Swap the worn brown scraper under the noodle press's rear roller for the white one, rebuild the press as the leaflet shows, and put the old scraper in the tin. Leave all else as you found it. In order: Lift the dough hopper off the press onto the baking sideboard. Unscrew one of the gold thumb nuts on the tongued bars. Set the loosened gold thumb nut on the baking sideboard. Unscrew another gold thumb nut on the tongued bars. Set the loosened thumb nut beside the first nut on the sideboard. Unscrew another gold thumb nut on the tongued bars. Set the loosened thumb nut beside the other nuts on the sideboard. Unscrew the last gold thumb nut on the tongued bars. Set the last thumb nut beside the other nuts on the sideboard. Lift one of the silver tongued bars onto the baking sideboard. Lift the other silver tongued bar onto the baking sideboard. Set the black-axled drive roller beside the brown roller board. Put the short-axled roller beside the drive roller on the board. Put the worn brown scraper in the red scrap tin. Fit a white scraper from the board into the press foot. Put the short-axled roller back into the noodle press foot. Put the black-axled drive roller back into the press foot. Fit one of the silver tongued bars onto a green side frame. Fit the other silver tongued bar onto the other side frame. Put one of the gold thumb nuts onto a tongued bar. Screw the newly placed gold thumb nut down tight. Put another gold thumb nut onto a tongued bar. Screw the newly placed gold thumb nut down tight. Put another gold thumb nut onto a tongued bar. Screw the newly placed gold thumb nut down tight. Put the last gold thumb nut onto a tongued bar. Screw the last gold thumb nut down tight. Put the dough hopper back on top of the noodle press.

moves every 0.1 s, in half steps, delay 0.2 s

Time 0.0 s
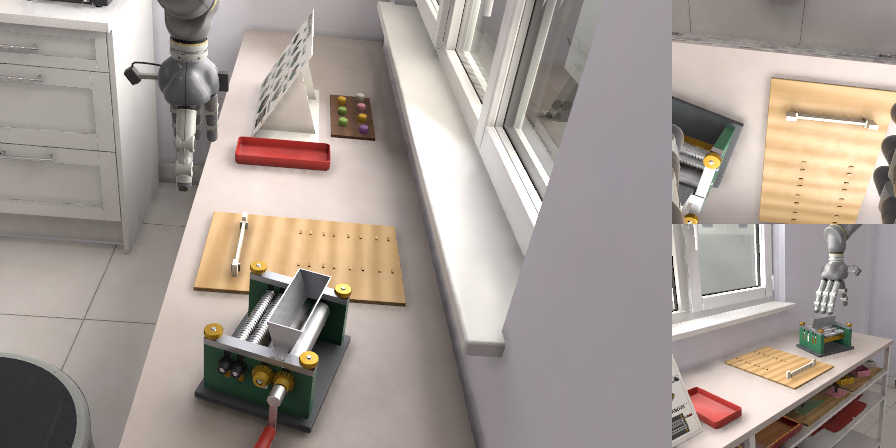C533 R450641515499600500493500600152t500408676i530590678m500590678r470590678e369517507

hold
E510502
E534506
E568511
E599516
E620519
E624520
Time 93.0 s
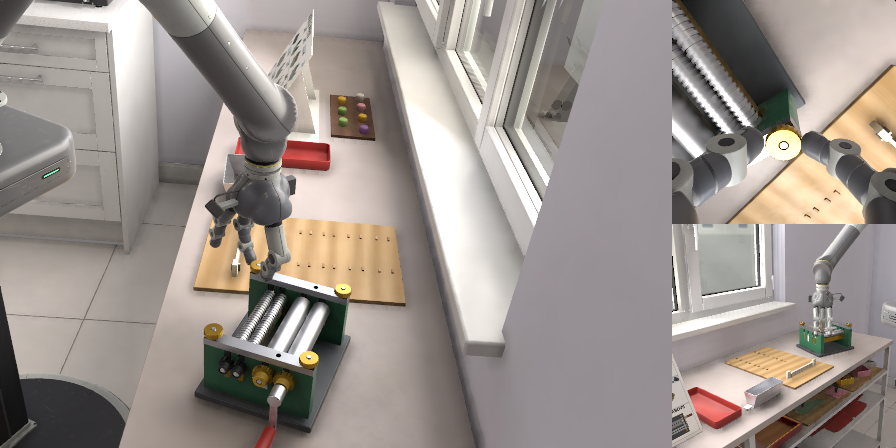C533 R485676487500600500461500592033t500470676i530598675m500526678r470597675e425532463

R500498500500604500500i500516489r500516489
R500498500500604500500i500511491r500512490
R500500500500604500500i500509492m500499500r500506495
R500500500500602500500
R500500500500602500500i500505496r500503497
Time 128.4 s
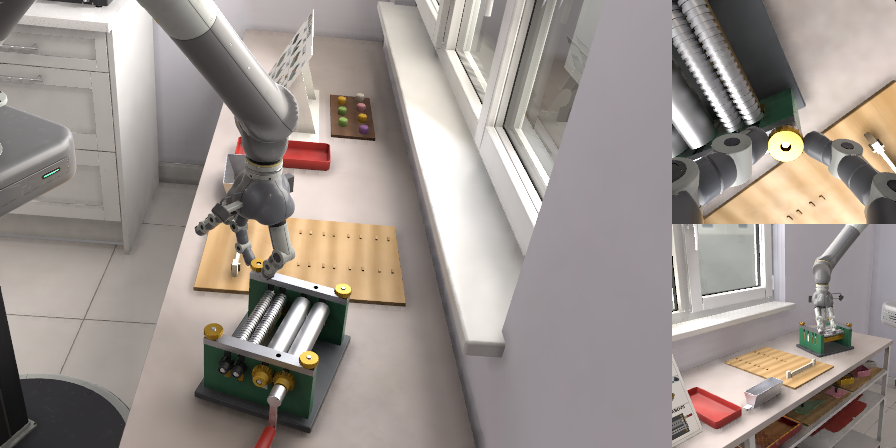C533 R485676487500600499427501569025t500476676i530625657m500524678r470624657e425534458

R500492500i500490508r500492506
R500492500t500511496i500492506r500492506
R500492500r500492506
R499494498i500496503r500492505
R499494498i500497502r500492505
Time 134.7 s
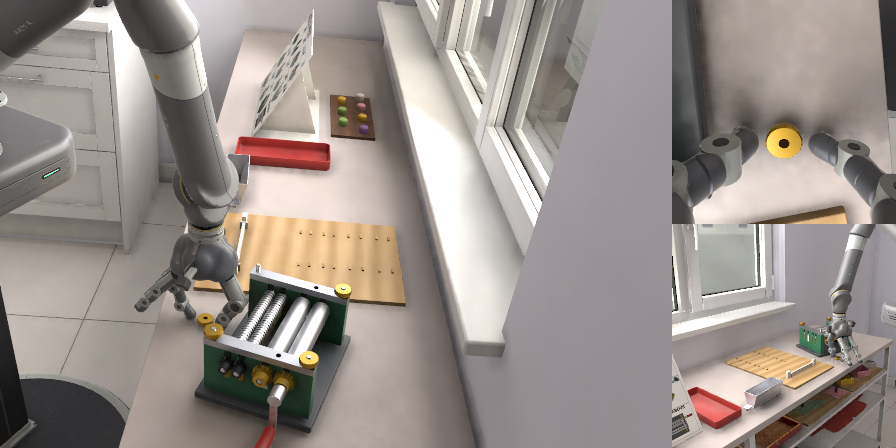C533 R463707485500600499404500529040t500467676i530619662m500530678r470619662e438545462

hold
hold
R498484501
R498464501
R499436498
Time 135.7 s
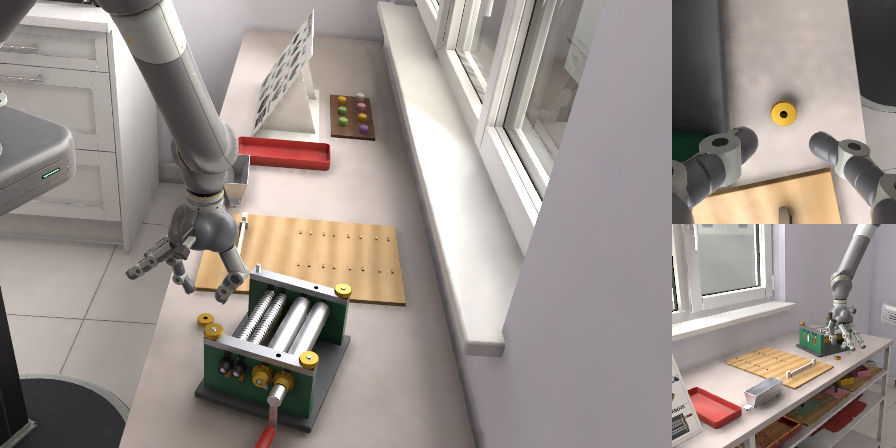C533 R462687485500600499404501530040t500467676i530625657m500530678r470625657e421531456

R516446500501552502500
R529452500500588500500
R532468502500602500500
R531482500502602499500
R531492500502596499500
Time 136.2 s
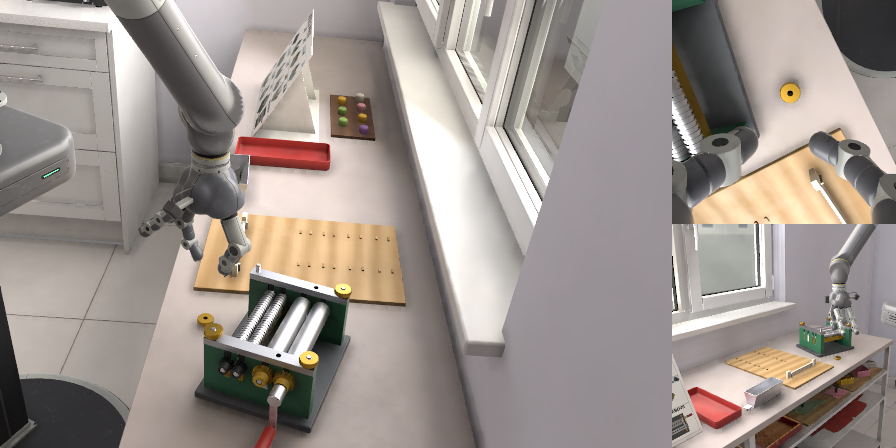C533 R466672485500600499430501571040t500467676i530625657m500530678r470625657e412524460

R529496498500592500500
R529496498500592500500
R529496498500592500500
R528496497500590500500
R528496497500590500500
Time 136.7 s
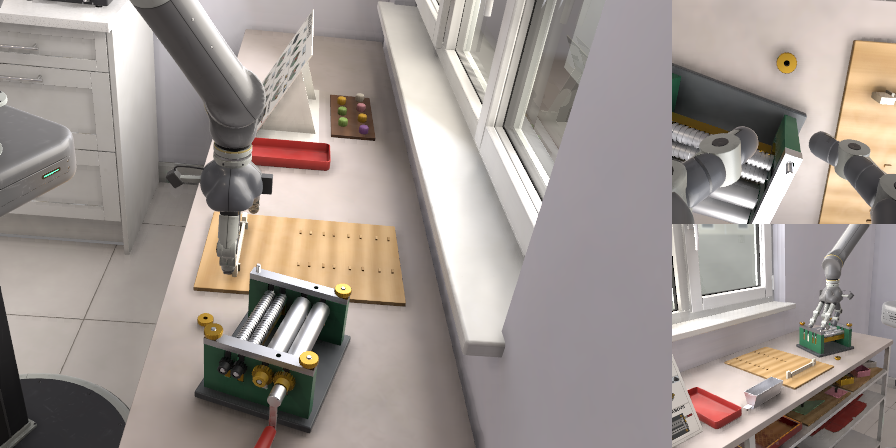C533 R474670485499600500515500599040t500467676i530625657m500530678r470625657e415524467

R528496496500590500500
R528498496500590500500
R528498497500590500500
R528498497500590500500
R528498497499590498500
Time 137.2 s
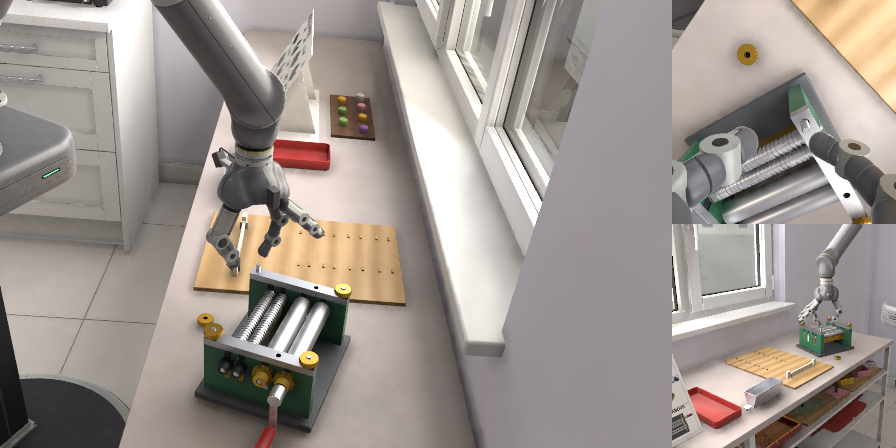C533 R482669485499600501586501551040t500467676i530625657m500530678r470625657e419526474

R528498497499590498500
R528498495500590500500
R529498494500590500500
R529498494498590501500
R528498495498590501500
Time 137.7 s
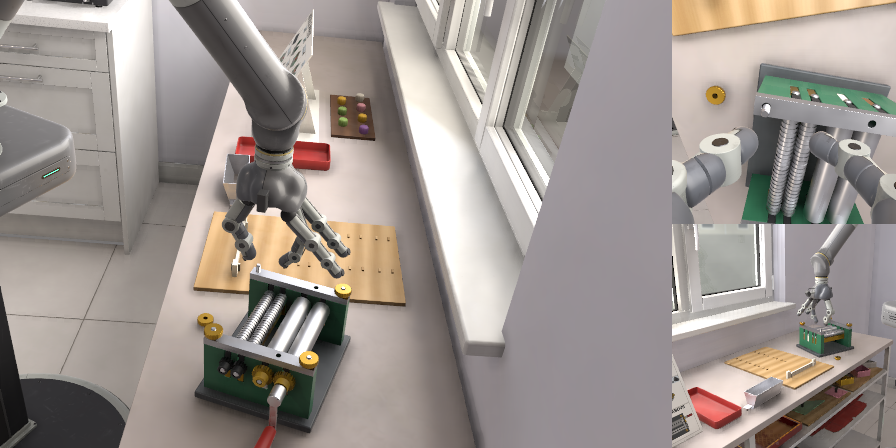C533 R490669484500600501594501465040t500467676i530625657m500530678r470625657e423528481

R530500496499590498500
R529500494499592498500
R529500494499592498500
R529500494500590500500
R531498494500590500500
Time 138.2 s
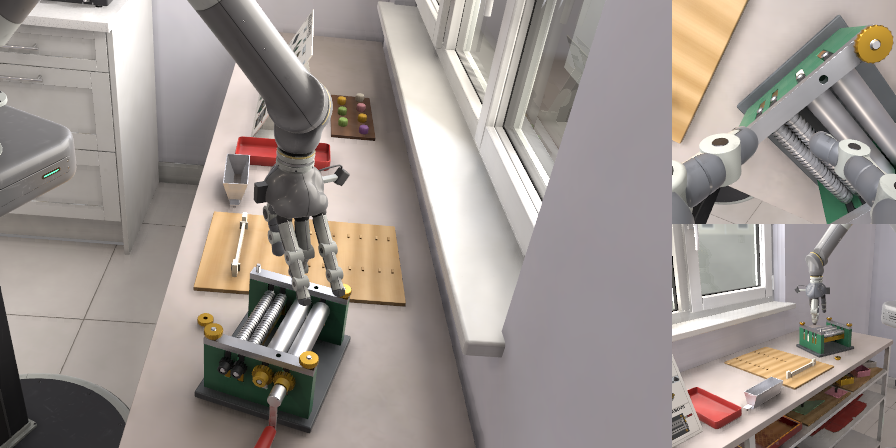C533 R499669482500600500531500405040t500467676i530625657m500530678r470625657e427532489

R531500494499590498500
R531500494498590499500
R531500494498590501500
R533504491500590500500
R535506491499592498500
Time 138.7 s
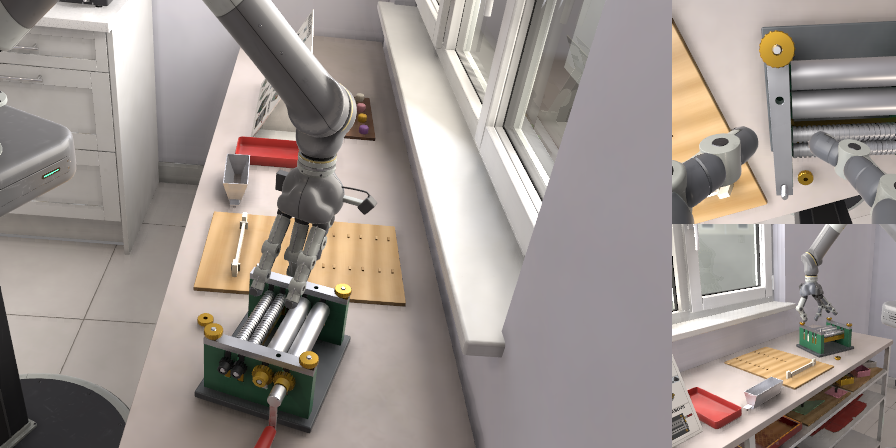C533 R509669480500600500439500421040t500467676i530625657m500530678r470625657e433539498

R535510491499592498500
R533512491500590500500
R534514489500590500500
R534514489499586498500
R525512493499564498500
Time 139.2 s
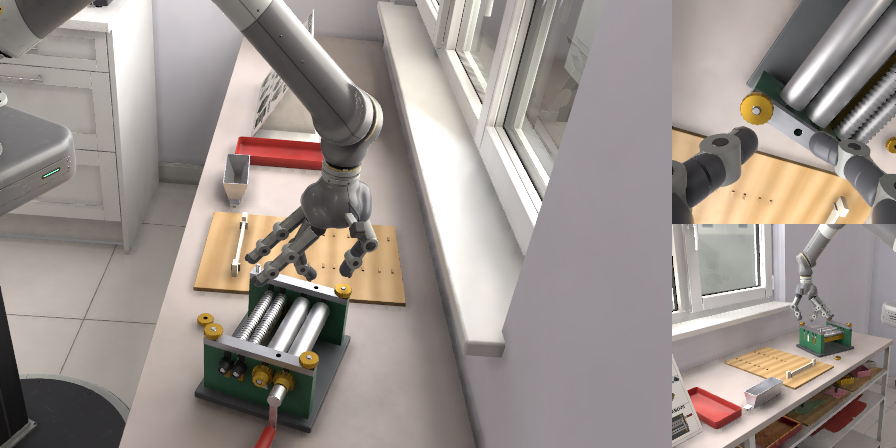C533 R519671477499600500400499498040t500467676i530625657m500530678r470625657e440549506

R515506496499540498500
R507502496500518500500
R501500498500504500500
hold
hold
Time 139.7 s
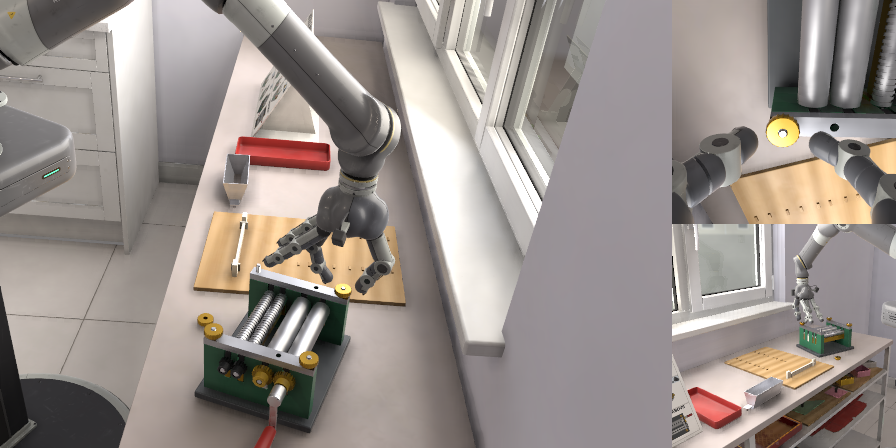C533 R522673476500600500406500533040t500467676i530625657m500530678r470625657e443555509

R498508501t500502501m500498500
R500516500t500502500i500499501m500494499r500499501
R500520500i500500499m500498500r500500499
R500516500t500501500r500500499
R500508500r500501499
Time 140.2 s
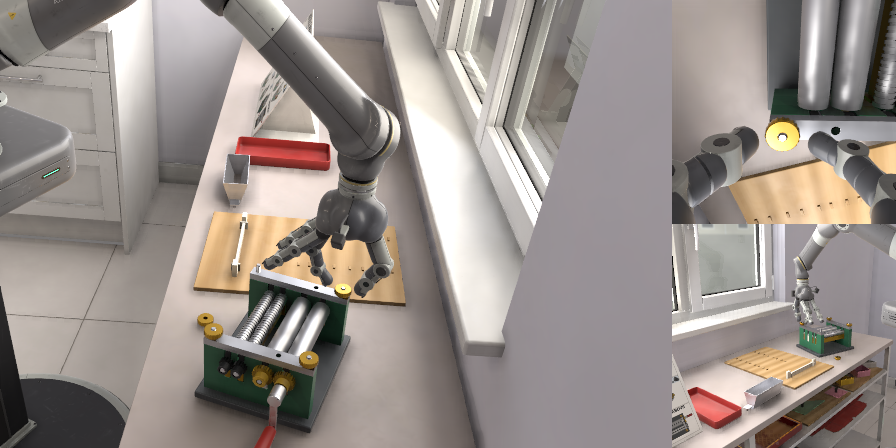C533 R523675476500600499405500532036t500468676i530624657m500527678r470624657e444556509

Ri500503497
Ri500503497m500501500
Ri500503497
Rt500504500i500505496m500496500
Rt500505500
Rt500505500m500495500
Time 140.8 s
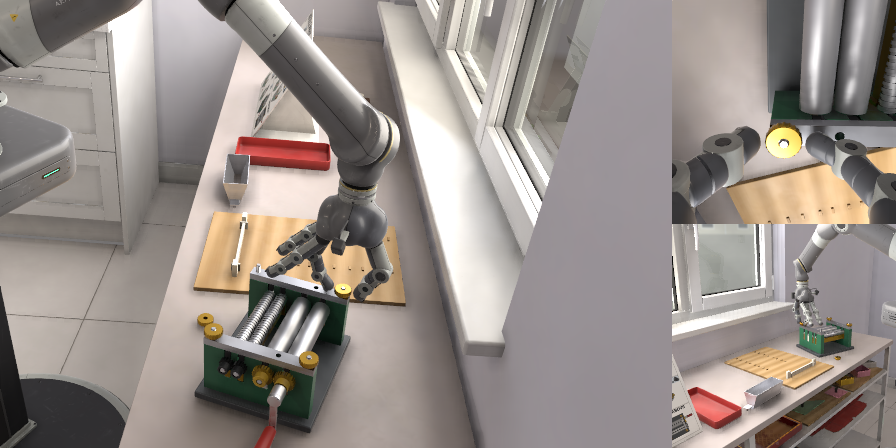C533 R523677476500600500405500532035t500469676i530619662m500528678r470625656e444557509

R500502500t500505500m500495500
Rt500499500m500495500
Rt500504499i500501499m500495499r500499501
Rt500511496i500498502m500484494r500494505
Rt500519493i500494505m500475489r500493506
Rt500519493i500491507m500473488r500493506
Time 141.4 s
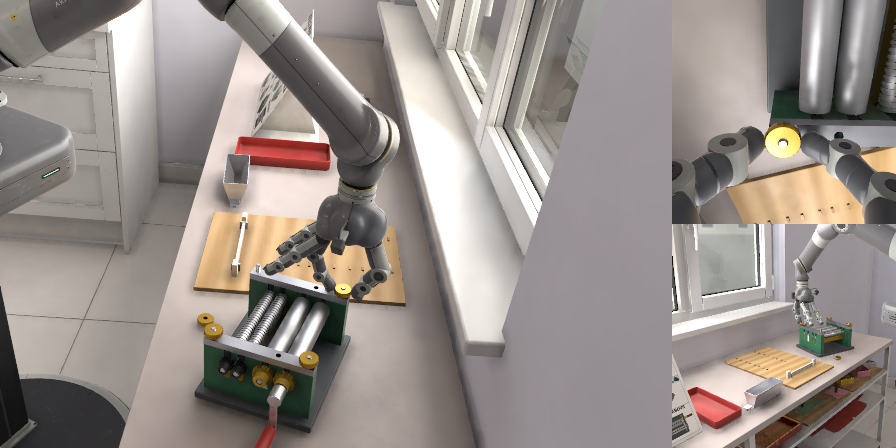C533 R522677476500600500405500532026t500474676i530622659m500523678r470624658e444557509

Rt500517494i500491507m500476490r500492506
Rt500511497i500493505m500485495r500492506
Rt500508498i500497502m500489497r500492506
Ri500499501r500492505
Rr500492505
